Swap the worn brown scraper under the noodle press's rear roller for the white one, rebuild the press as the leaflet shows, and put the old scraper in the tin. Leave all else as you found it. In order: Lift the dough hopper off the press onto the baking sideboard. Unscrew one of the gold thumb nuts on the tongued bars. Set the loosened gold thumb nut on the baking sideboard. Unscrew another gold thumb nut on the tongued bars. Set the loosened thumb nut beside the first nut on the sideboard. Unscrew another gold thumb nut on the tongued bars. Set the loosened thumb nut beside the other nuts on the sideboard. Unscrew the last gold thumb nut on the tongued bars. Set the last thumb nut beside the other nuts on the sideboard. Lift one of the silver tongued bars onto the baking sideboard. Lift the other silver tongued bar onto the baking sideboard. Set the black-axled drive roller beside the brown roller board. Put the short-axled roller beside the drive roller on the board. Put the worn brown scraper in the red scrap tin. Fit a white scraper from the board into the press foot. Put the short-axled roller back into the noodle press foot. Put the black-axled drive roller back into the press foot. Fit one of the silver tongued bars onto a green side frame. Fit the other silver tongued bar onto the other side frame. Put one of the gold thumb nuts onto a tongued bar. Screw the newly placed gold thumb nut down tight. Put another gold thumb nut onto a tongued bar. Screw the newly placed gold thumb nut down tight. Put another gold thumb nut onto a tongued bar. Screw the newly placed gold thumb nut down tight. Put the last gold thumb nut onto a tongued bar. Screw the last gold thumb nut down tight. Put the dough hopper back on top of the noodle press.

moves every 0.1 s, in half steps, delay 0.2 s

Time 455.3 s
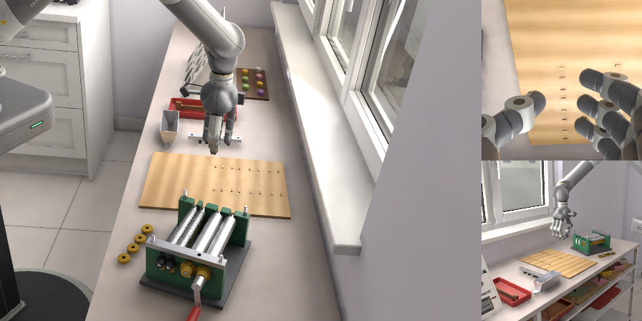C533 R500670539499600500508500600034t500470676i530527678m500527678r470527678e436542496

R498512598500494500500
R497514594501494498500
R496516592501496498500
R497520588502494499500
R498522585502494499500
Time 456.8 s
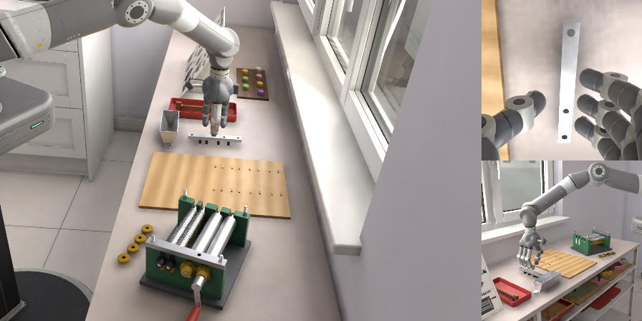C533 R499697602499600499497501600034t500470676i530527678m500527678r470527678e442584536

hold
R500500500
hold
hold
R499506498
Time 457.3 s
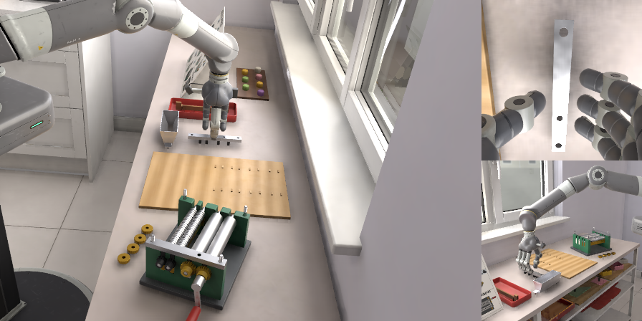C533 R499699603499600500497500600034t500470676i530527678m500527678r470527678e442585536

R502512499
R502518499
R500516500
R500516500
R502514499
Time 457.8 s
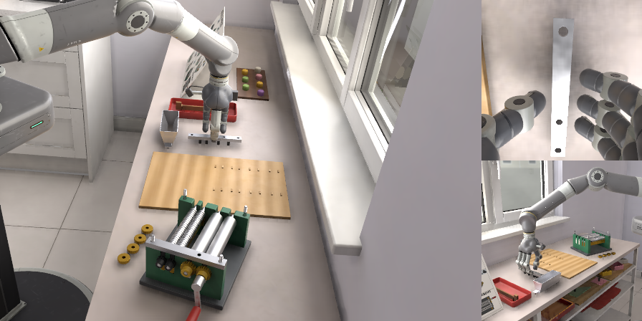C533 R499703603499600500497500600034t500470676i530527678m500527678r470527678e443587537

R500510500
R500502500
hold
hold
R500500500500498500500t500505500i500497500m500496500r500497500
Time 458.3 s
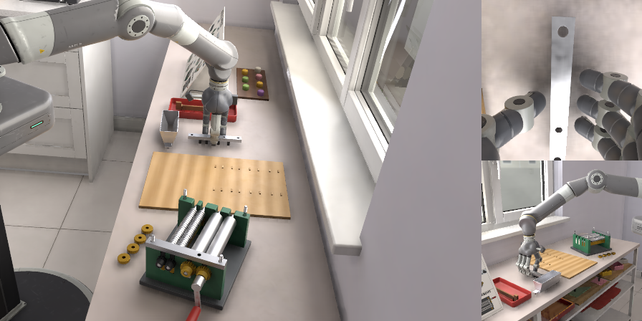C533 R499705603499600500497500600034t500470676i530527678m500527678r470527678e443589537

Ri500496500m500495500r500496500
Rt500505500i500496500m500495500
R499498498t500505500i500496500m500495500r500496500
Rt500505500i500496500m500495500r500496500
Rt500505500i500496500m500495500r500496500
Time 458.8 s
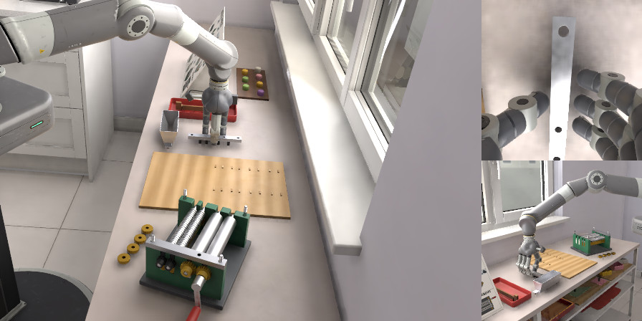C533 R499705603499600500496500600024t500475676i530523678m500523678r470523678e443589537

Rt500501500i500496501m500495500r500496501
Ri500496501m500499500r500496501
Ri500495500r500495500
Ri500497499r500494499
Rt500507498i500497499m500496499r500497499
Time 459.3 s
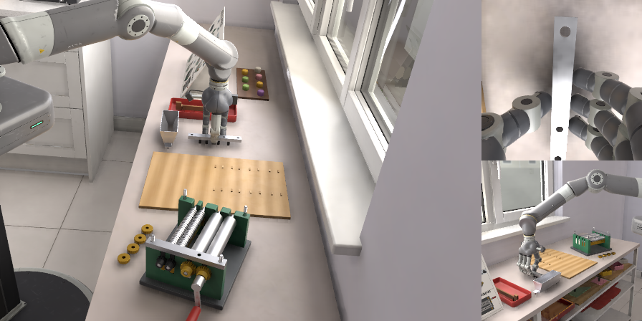C533 R499705603499600500496500600018t500477676i530518679m500518679r470518679e443589537

Rt500513495i500495498m500493498r500496498
Rt500518493i500492497m500491497r500494497
Rr500493497
Rr500492497
Rm500491497
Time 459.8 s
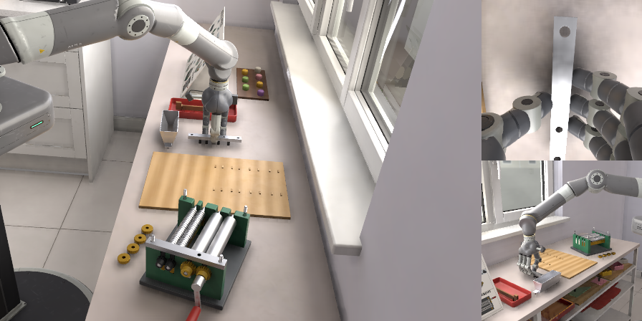C533 R499705603499600500496500600015t500479676i530517678m500517678r470517678e443589537

hold
R500498500
R500492500
R500482500
R499466496
R500454492500502500500
R500438485
R498430478500504500500
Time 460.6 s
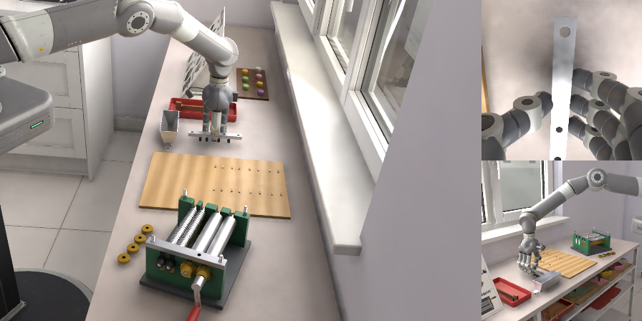C533 R499698602500600500497500600015t500479676i530517678m500517678r470517678e442583536

R497436468500504500500
R497452457500506500500
R499462444501506502500
R500466432499508502500
R499468421498508501500
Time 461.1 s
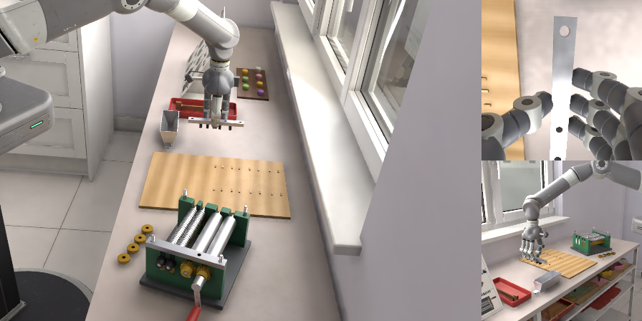C533 R499683592500600501501499600015t500479676i530517678m500517678r470517678e441567527

R497472414500506500500
R500476409501506502500
R501478406499508502500
R502480408498508501500
R501482411498506501500
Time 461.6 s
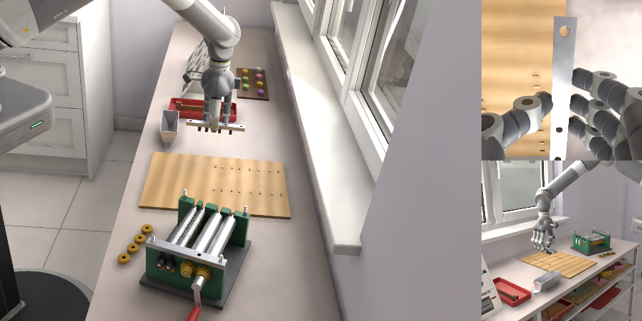C533 R499677570500600501507499600015t500479676i530517678m500517678r470517678e439552511

R502484415500506500500
R503486418501506502500
R505484420499506502500
R507484419498506501500
R508486417500506500500
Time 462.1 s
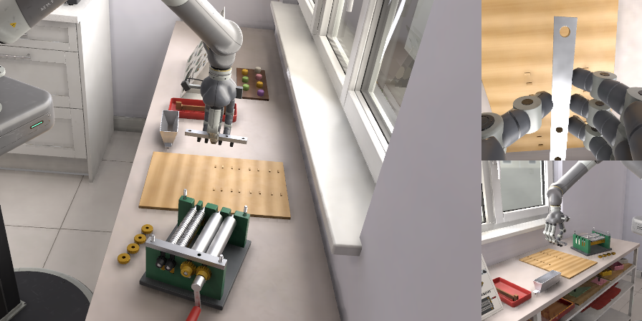C533 R500672546500600501514499599015t500479676i530517678m500517678r470517678e437543498

R510486416500506500500
R508488417499506502500
R509488419498506501500
R508490417500506500500
R506490415500508500500
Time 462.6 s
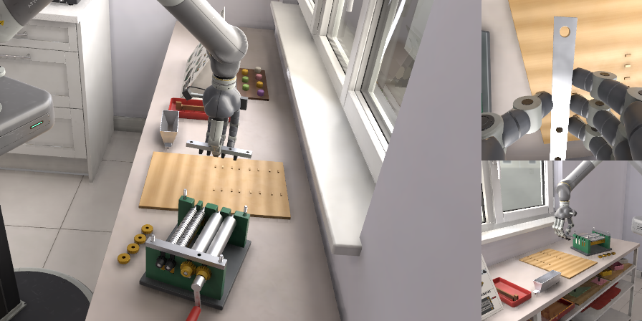C533 R503669521500600500520500598015t500479676i530517678m500517678r470517678e434538486

R506492415498508501500
R507494419498506501500
R505498418500506500500
R500500415500506500500
R488504416
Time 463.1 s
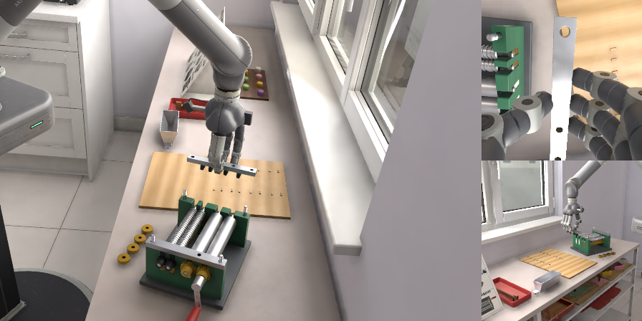C533 R505667501500600500525500597015t500479676i530517678m500517678r470517678e431536476

R480510427500504500500
R485522452
R494528477
R498520494
hold
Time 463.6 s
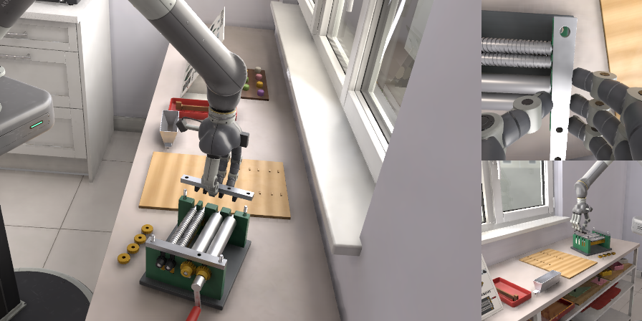C533 R502671482500600501529499596015t500479676i530517678m500517678r470517678e430536468

hold
hold
Rt500515494i500491496m500490496
hold
R500500500
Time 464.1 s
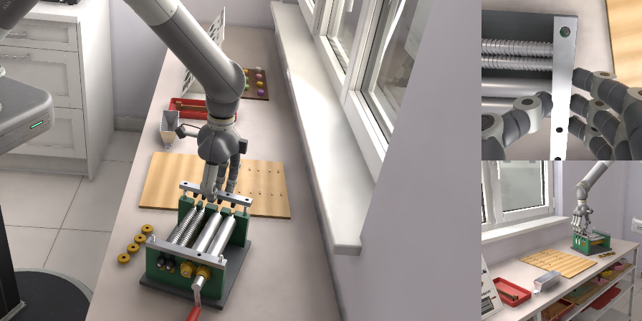C533 R502672482500600500529500596015t500479676i530517678m500517678r470517678e431536468

R499502502502500499500
R499506502504500499500
R498508501
R498508501
R500508500
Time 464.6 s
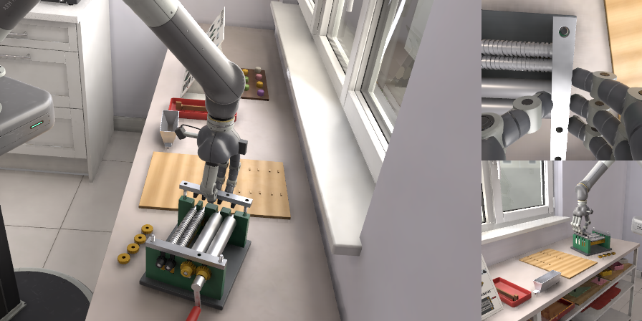C533 R502673482500600502529498596015t500479676i530517678m500517678r470517678e431537468

R500508500
R500508500
R498508501
R498508501
R498508501
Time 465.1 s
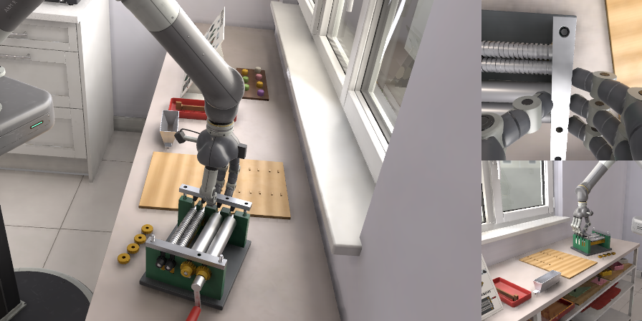C533 R502676482500600502529498596015t500479676i530517678m500517678r470517678e432538467

R500508500
R500508500
R500508500
R500508500
R500498500
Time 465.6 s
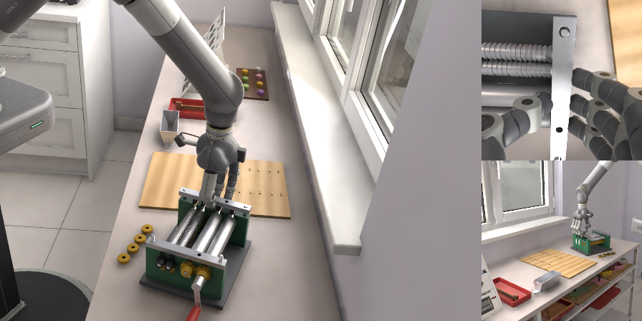C533 R502678482500600502529498596014t500479676i530517678m500517678r470517678e433539467

hold
hold
Ri500492497
hold
hold
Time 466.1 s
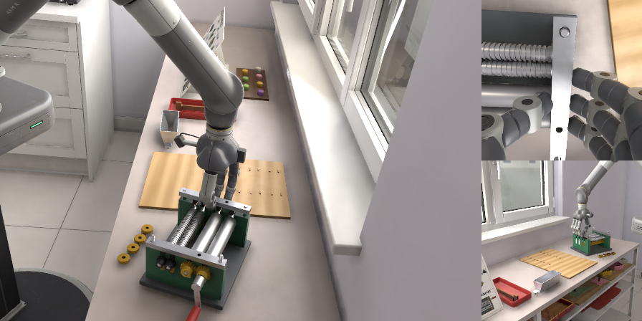C533 R502678482500600502529498596014t500479676i530517678m500517678r470517678e433539467

hold
R498500501
R498502501
hold
R498504501
hold
R498502499
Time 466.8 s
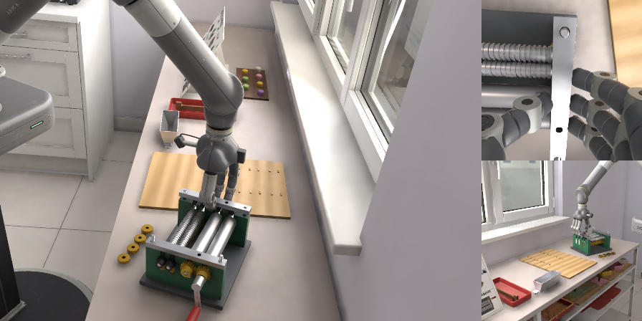C533 R502679482500600502529498596014t500479676i530517678m500517678r470517678e434539467

hold
R500502500
R500502500
R498502501
R498502501
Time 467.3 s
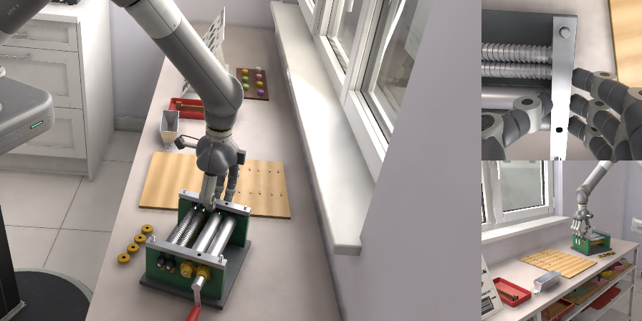C533 R502680482500600502529498596014t500479676i530517678m500517678r470517678e434540467

hold
hold
hold
R500502500
R500504500
R500506500
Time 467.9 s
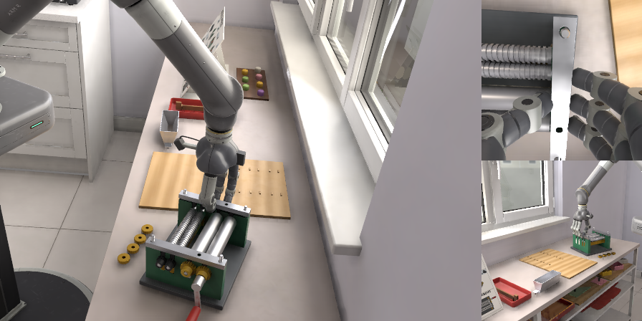C533 R502681482500600502529498596014t500479676i530517678m500517678r470517678e434540467

R498506501
R498504501
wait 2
Rt500508498i500496499m500494498r500496499
R500500500t500501500i500499500m500499500r500499500
R500498500t500499500i500501500m500501500r500501500
R500494500t500498500i500503500m500503500r500503500
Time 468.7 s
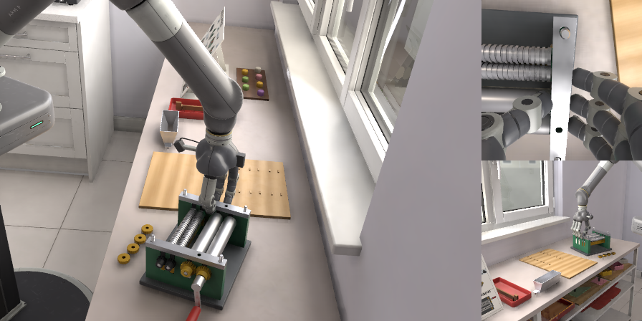C533 R502681482500600502529498596016t500478676i530517678m500517678r470517678e435541467

R498482499t500497500i500504500m500504500r500504500
R498466501t500493500i500508500m500509500r500508500
R492450502498496501500i500508500r500508500
R488442503497490503500t500496500
R492460502497492503500
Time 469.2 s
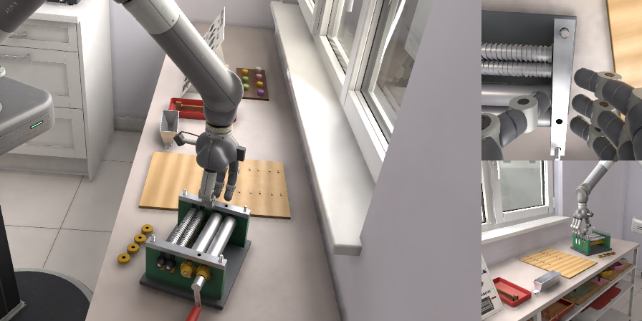C533 R501673483500600501527499596032t500471676i530526678m500526678r470526678e431537468

R498488501
hold
hold
hold
hold
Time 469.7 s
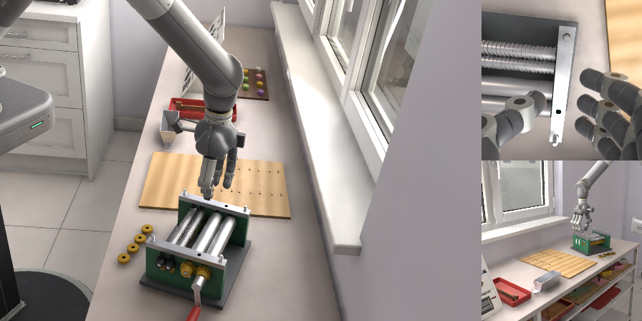C533 R500669483499600500524500597033t500471676i530527678m500527678r470527678e428534469

hold
hold
R500500500
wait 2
Rt500497501i500505501m500503501r500505501
Rt500481505i500522504m500518504r500522503
Rt500459506i500555502m500541505r500555502
Rt500445500i500582485m500554500r500582485
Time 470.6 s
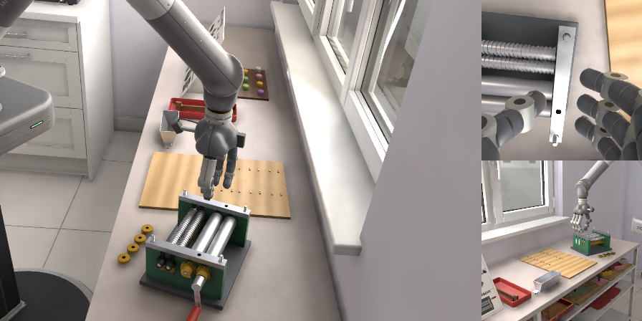C533 R500669483499600500524500597036t500469677i530530679m500529679r470530679e429534469

Rt500456496i500573476m500546495r500573476
hold
Rt500484495i500517487r500517487
Ri500505496r500507494
Rt500495498i500505496
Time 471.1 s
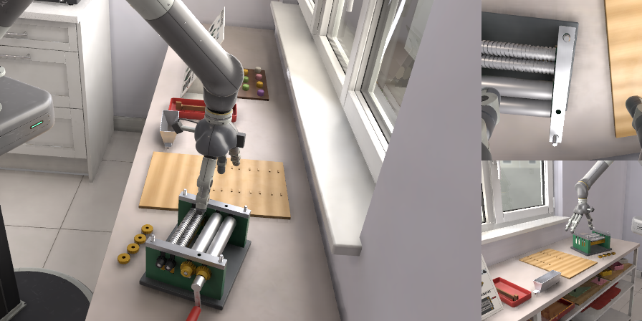C533 R500669483499600500524500597151t500414678i530619662m500589679r470620661e429534469

R492498502500496500500t500507499m500492500
R480496503500488500500t500512499m500488500
R457494510500474500500m500488500
R431494515500456500500t500509499m500489499
R417494514500440500500t500508500m500489500
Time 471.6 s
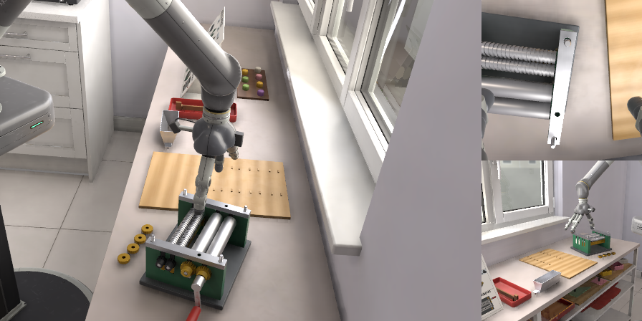C533 R497669483499600500517500598140t500417676i530623659m500580678r470625657e426532468

R416498510500432500500t500507500m500488500
R416510504500422500500t500507500m500488500
R413526501501412502500t500507500m500488500
R421542499501412502500t500507500m500488500
R439554498501418502500t500508500m500488500
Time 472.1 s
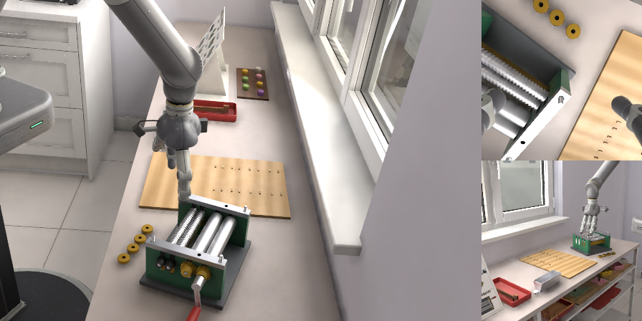C533 R475670486500600499454501589112t500428676i530623659m500563678r470625657e414524465

R460566498501428502500t500509500m500488500
R477580498501440502500t500509500m500488500
R489588499500458500500t500510500m500488500
R496588499500476500500t500510500m500488500
R498574501500488500500t500510500m500488500
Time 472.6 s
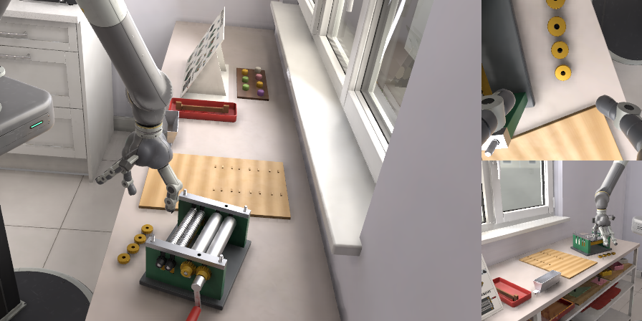C533 R462691485499600499406500535081t500440676i530623659m500544678r470625657e425533461

R500550500499496498500t500509500m500495500
R500526500t500511500m500495500
Rt500512500
R500500500500500500500t500512500
Rt500512500
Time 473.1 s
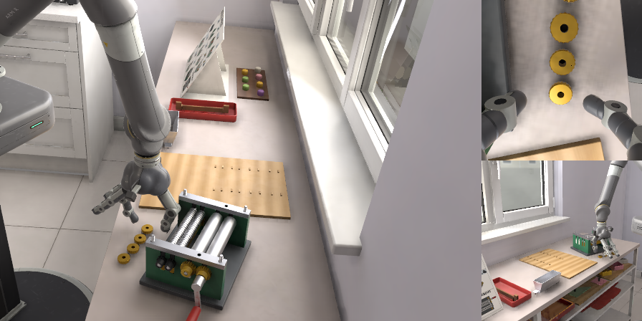C533 R462703485500600499404500529058t500452676i530623659m500533678r470625657e434541464

Rt500503499i500501499m500494499r500499501
Rt500504499i500502498m500499500r500499500
R499506498t500503499m500497499
R499516498t500508499i500500499m500492498r500498501
R500518500t500501500i500503497m500500501r500503497
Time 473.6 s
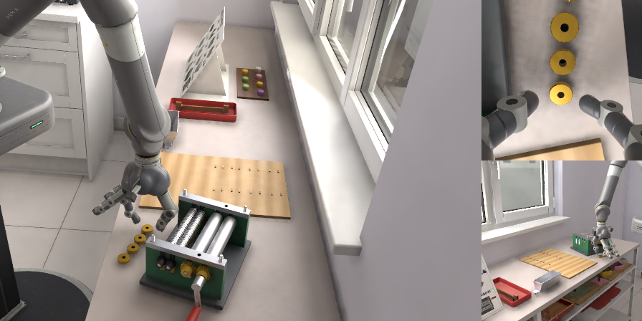C533 R462703485500600499404500529043t500463676i530622659m500529678r470621660e435541464

Rt500505499i500502498m500493498r500504497
Rt500501500i500503497m500505501r500503497
Rt500501501i500503497r500505496
Rt500500501r500504497
R502502499i500503497
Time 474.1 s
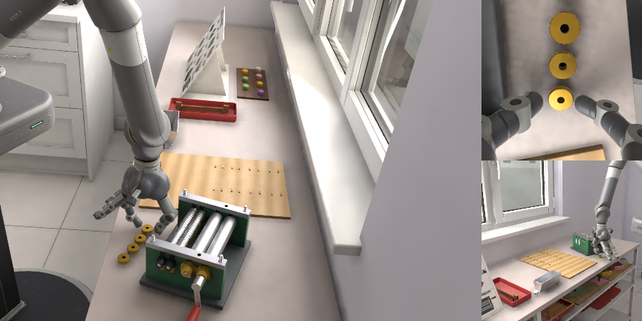C533 R462706485500600499404500529035t500468675i530619662m500526677r470621660e436543465

R502504499i500506494
R500504500
R500504500i500507494r500501499
R500504500
R500506500i500503497
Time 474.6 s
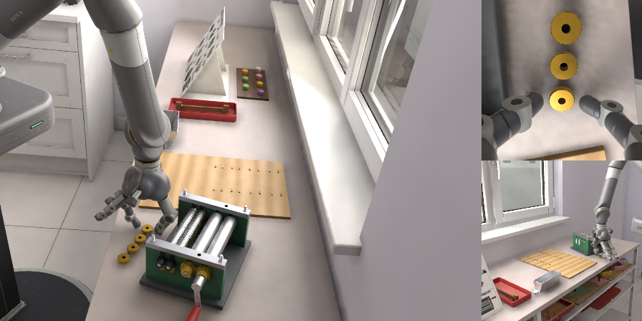C533 R463707485500600499404500529039t500468676i530619662m500530678r470623658e437544466

R498506501i500503497
R498504501i500503497r500502498
R500500500
hold
hold
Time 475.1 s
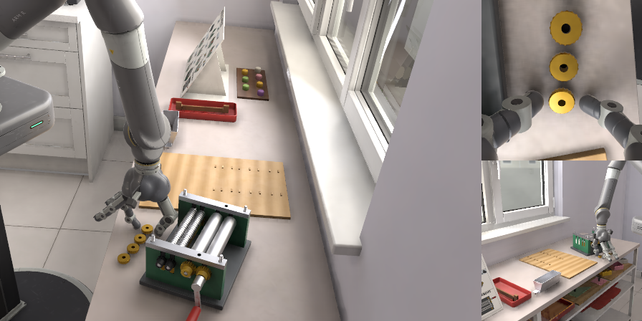C533 R462707485500600499404500529039t500468676i530621660m500530678r470623659e438544466

Ri500504496
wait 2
Rt500505500i500503498m500496500r500502498
hold
Rt500505500m500496500
Rt500505500m500496500
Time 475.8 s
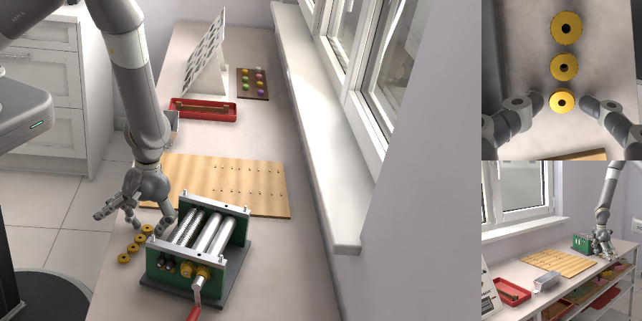C533 R463707485500600499404500529034t500470676i530623658m500527678r470622659e438544466

Rt500505500m500496500
Rt500505500m500496500
Rt500505500m500496500
Rt500502499m500498499
Rt500505498i500496504m500492497r500500499
Rt500508497i500493506m500487495r500496503
Rt500509497i500493506m500486495r500493506
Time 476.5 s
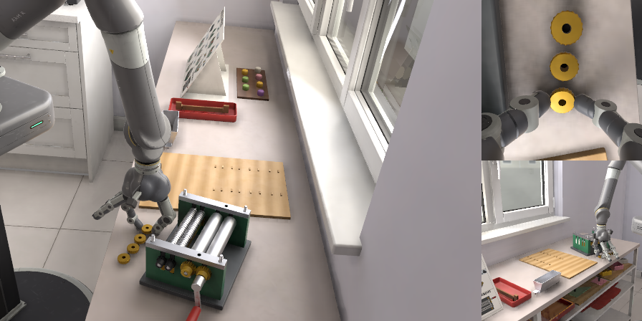C533 R463707485500600499404500529025t500475676i530624657m500523678r470622660e438544466

Rt500509497i500492506m500486496r500493505
Ri500492506r500495504
Rt500510497i500492506r500496503
Ri500492505r500494504
R498498501i500492505r500497502
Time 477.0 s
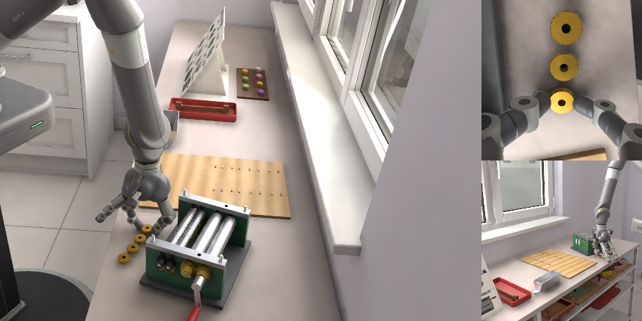C533 R463707485500600499404500529023t500476676i530612667m500522678r470611668e438544466

R498490501t500509497i500492505m500486495
R500482500i500492505r500499501
R500480500
R500484500
Ri500499500r500501499
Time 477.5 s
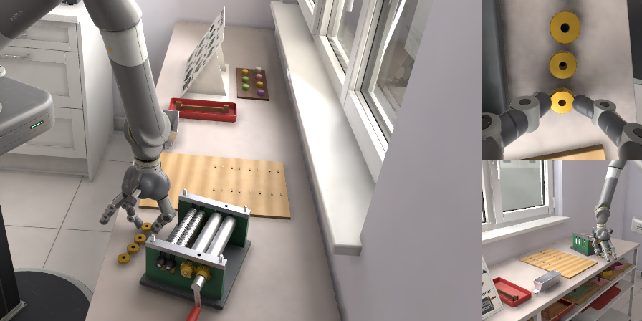C533 R462705485500600499404500529023t500476676i530602674m500522678r470607671e435542465

hold
hold
Ri500497501r500497501
R500494500r500495503
R500482500
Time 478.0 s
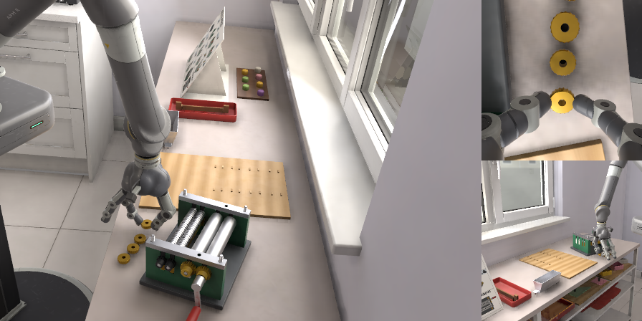C533 R462703485500600499404500529023t500476676i530599675m500522678r470607671e435541464

R500464500i500497501r500494503
R499440498r500497501
R499422498
R504416499r500497501
R511418501r500496502
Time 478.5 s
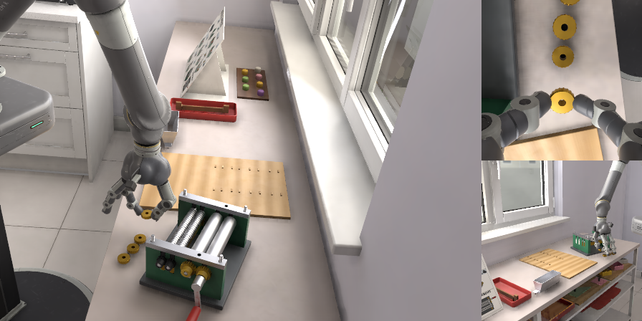C533 R463688485500600499404500529023t500476676i530594676m500522678r470600674e425533460

R521424501
R536434503r500497501
R559450505
R574466507
R579480509
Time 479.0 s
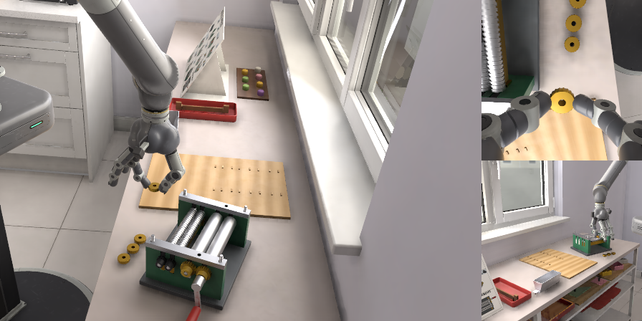C533 R471671486500600499404500529022t500476676i530594676m500522678r470595676e414526457

R568492506
R542510501
R518518499
R506512498
hold
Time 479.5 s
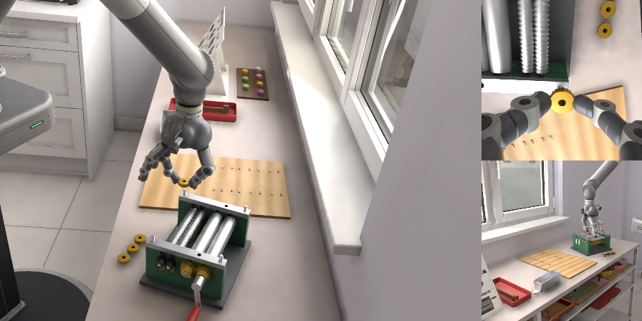C533 R485671487499600499404499529022t500476676i530594676m500522678r470595676e422532456

hold
hold
R500500500
R499502502
R499504504
R501506502
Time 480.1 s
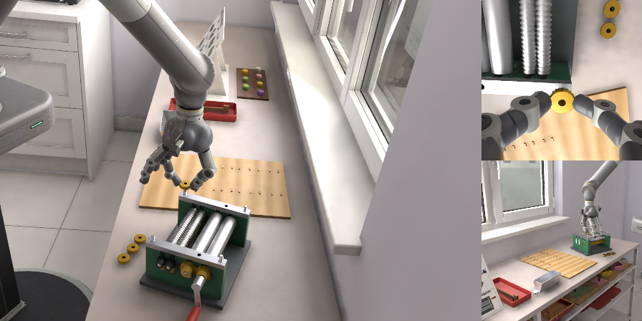C533 R485671487500600499404500529022t500476676i530594676m500522678r470595676e422533456

R500504500
R500504500
R498504501
R500506500
R500506500
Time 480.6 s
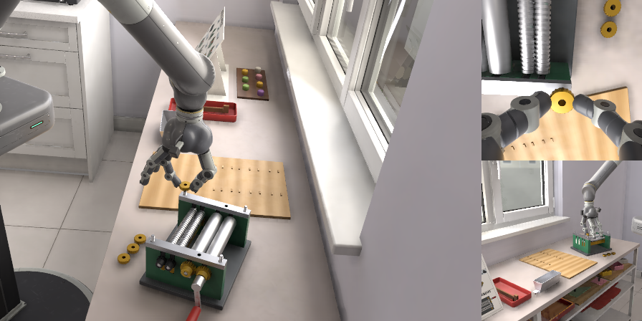C533 R485673487500600499404500529022t500476676i530594676m500522678r470595676e423533456

R500506500
R498506501
R498506501
R500506500
R500506500
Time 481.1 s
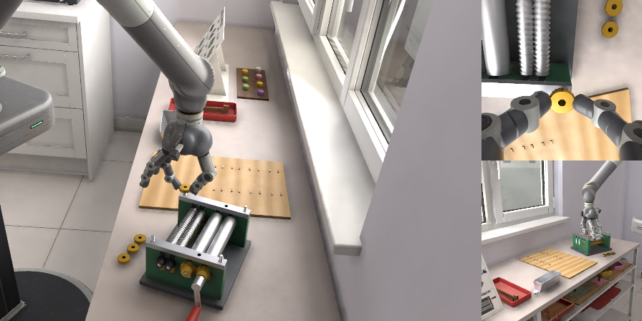C533 R485675487500600499404500529022t500476676i530594676m500522678r470595676e424534456

R500504500
R500500500
hold
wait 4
R498500501499546498500
R498500501499592498500
